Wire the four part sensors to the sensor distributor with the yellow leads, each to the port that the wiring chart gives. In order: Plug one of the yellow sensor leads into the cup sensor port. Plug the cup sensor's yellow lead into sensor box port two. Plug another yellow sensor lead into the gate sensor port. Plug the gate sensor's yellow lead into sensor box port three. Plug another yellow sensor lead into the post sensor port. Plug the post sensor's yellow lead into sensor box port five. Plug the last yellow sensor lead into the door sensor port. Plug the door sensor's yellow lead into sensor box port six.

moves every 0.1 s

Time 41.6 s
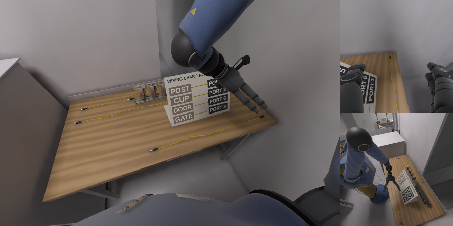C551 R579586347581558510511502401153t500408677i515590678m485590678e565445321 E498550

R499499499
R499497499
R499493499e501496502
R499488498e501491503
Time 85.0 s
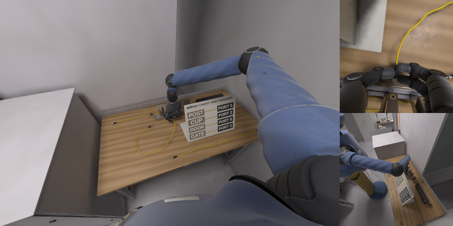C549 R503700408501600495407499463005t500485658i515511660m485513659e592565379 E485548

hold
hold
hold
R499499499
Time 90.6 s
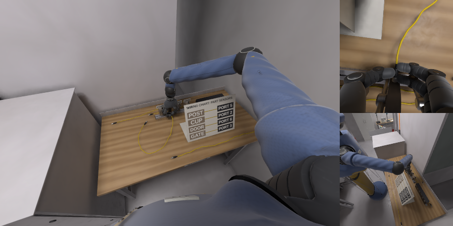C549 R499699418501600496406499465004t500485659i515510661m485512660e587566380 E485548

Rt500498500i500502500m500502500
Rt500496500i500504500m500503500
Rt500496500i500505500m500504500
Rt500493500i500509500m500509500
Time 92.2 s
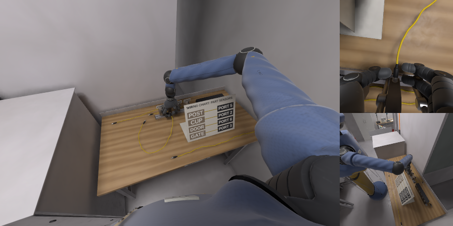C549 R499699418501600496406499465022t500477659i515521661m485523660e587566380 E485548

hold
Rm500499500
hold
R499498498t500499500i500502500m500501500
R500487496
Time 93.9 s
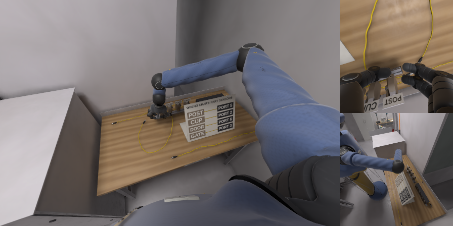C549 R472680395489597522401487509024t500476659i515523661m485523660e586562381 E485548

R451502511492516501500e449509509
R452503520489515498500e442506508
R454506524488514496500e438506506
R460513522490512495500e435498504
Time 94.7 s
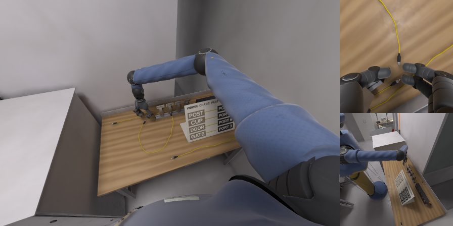C549 R444694409501600498409501542024t500477659i515523661m485523660e542568384 E485548

hold
hold
hold
R496508496501499500500
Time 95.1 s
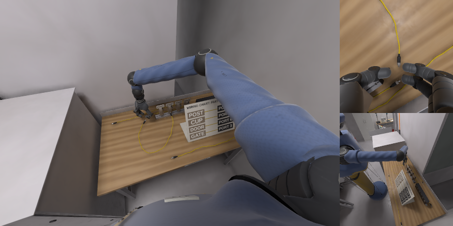C549 R444694409500600499409500541024t500477659i515523661m485523660e542569384 E485548

R494518494501498500500
R493524493501498499500
R493525493501498500500
R495521494501498500500
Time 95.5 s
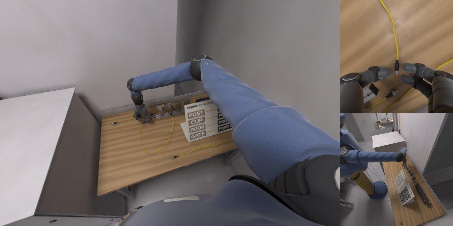C549 R441705406501600500408500538024t500477659i515523661m485523660e538575383 E485548

R498517496
R499512498
R500510499
R500507499
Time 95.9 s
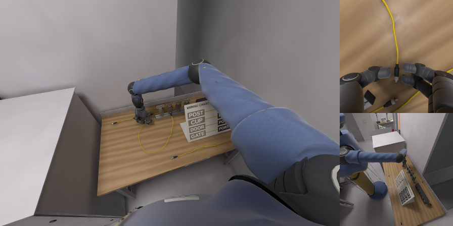C549 R441711406501600500407500538024t500477659i515523661m485523660e536580382 E485548

R499506498
R499504499e496501499
R500503499e497501499
hold
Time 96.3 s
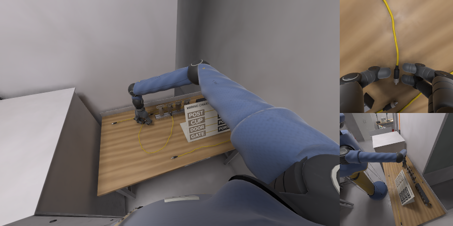C549 R441713406501600500407500538024t500477659i515522660m485523660e535581382 E485548

hold
R499500498
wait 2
Rt500499499
hold
Rt500505500i500495500m500495500
Rt500505500
Rm500495500
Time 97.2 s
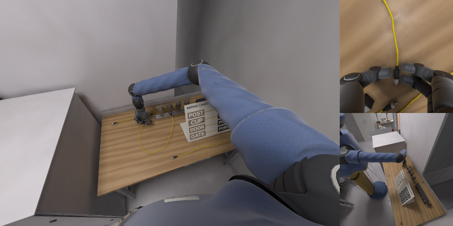C549 R441713406500600500407500538017t500480658i515519660m485519660e535581382 E485548

Rt500503500i500496500m500495500
R500500499i500496500m500495500
Rt500503500i500496500m500495500
Rt500503500i500496501m500500501
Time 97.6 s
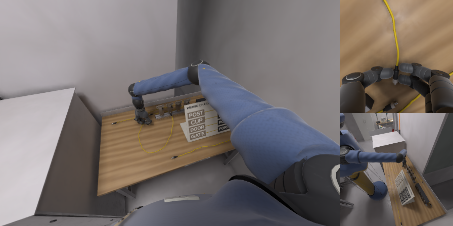C549 R441714406500600501407500538010t500482658i515515659m485514660e535581382 E485548

Rt500499500i500496501m500501500
Rt500498500i500496500
Rt500502499i500499499m500498499
Rt500506497i500498498m500495498
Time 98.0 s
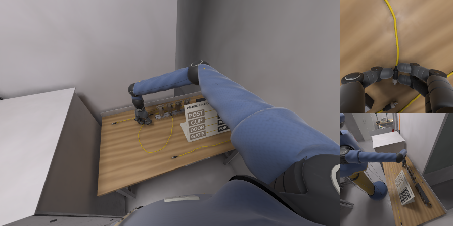C549 R441714406500600500407500538009t500482658i515511659m485515660e535581382 E485548

Rt500509496i500496497m500493497
Rt500509496i500495498m500493497
Rm500493497
Ri500494498
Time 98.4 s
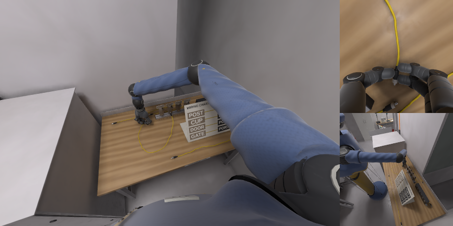C549 R441714406500600501407500538005t500485658i515512659m485513659e535581382 E485548

hold
Rt500508496m500493497
hold
hold
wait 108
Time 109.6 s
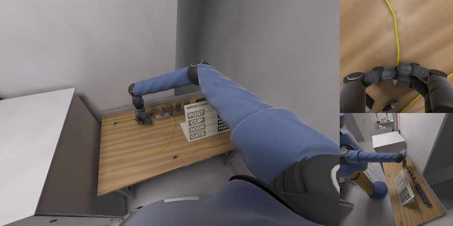C549 R441714406501600500407500538005t500485658i515512659m485513659e535581382 E485548

R500490499500499500500
R502481498500498500500
R508472498501495500500
R515469496502492499500
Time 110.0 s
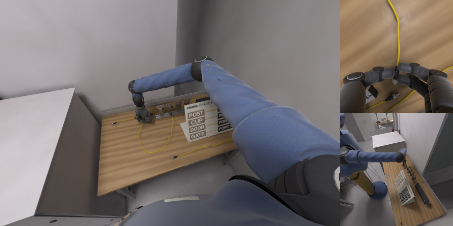C549 R444705406500600502405500533005t500485658i515512660m485513659e539577383 E485548

R519466491504490500500e524475505
R521466483506488501500e528472505
R522463476508488501500
R522462470509488502500
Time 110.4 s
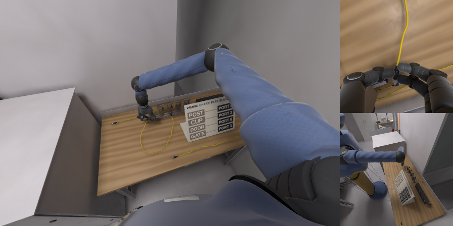C549 R453690398497599513401496515005t500485658i515512660m485513659e552564385 E485548

R521460468511488502500
R522461467511489502500
R523462468511489501500e526473498
R525463470512488499500e522471497
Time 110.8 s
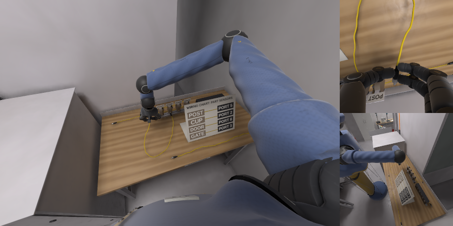C549 R463673385491595530400491496005t500485658i515512660m485513659e566551385 E485548

R529465477511487497500e521471496
R534469486510487494500
R538476498507487491500
R540482510505487488500e526479494
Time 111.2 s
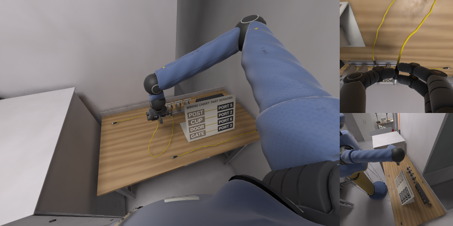C549 R479660382492591541403502475005t500485658i515512660m485513659e576539383 E485548

R541490521502488486500e520467492
R541496527500489486500e519469491
R541498530499492487500
R542498531499495488500
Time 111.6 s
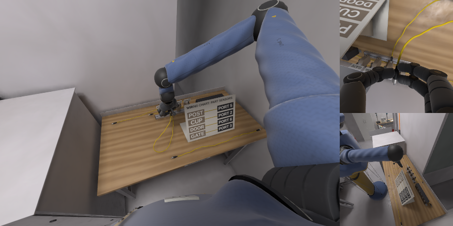C549 R498659394503591541410520461005t500485658i515512660m485513659e585529379 E485548

R542501531499497490500e529498492
R542501530500500493500e527501492
R542501530500503494500e528504492
R542502529500504496500e528505491
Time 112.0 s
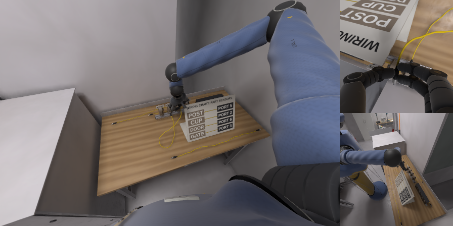C549 R516661408513591539412529461005t500485658i515512660m485513659e597529375 E485548

R542503529500505497500e532505489
R543504528499506498500e536514488
R544507526496507500500
R545509526493506501500
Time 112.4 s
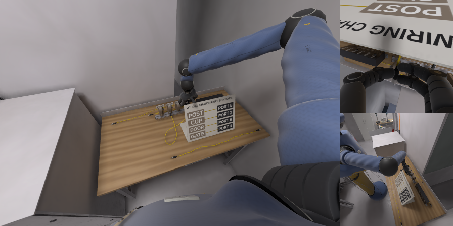C549 R536664420517593533409528468005t500485658i515512660m485513659e612533370 E485548

R546511524489504502500
R545513522487503504500e529513486
R542514519485503505500e520511490
R539513516483502505500
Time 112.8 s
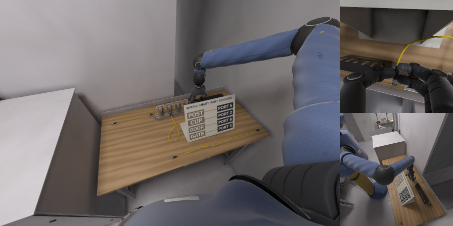C549 R555671430512599511407515468005t500485658i515512660m485513659e624538364 E485548

R535514514483501506500
R533515512483500506500
R533516511483499505500
R534517509483499506500e480517513
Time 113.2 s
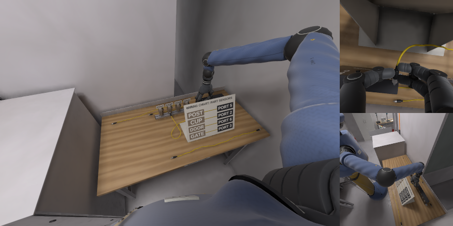C549 R570678435502599485406497465005t500485658i515512660m485513659e623544365 E485548

R533519507484498507500
R532521503486496507500
R525523496492494508500
R517525491499493509500
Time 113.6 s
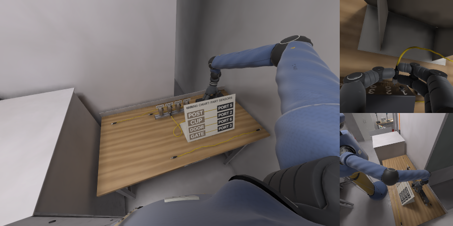C550 R582689434492594468411479461005t500485658i515512660m485513659e618552368 E485548

R509526492506496509500
R501524498511501509500
R497518503512505508500
R495512506511506506500
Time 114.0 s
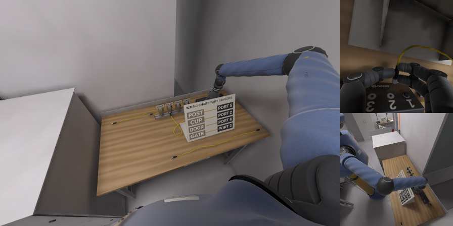C549 R583699436480596481413474459005t500485658i515512660m485513659e630559361 E485548

R495505505507505503500
hold
hold
R498498499501500501500
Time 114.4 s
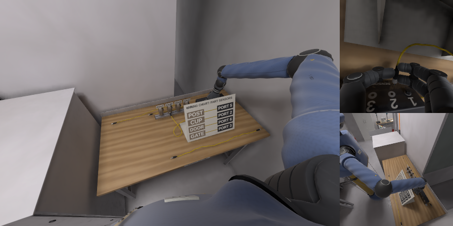C549 R582700437478596486412474461005t500485658i515512660m485513659e634560358 E485548

R499498498
hold
hold
Rt500510495i500492496m500491496
R499497501t500513493i500489495m500488495
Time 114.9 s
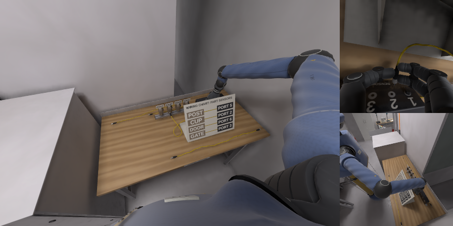C549 R582700437477596486412473460005t500485658i515512660m485513659e635560358 E485548

R499497503500501500500t500513492i500489494
R498497504t500514492i500488494m500488494
R498497503500501500500t500512493i500490495m500489495
R499497503t500510495i500492496m500491496
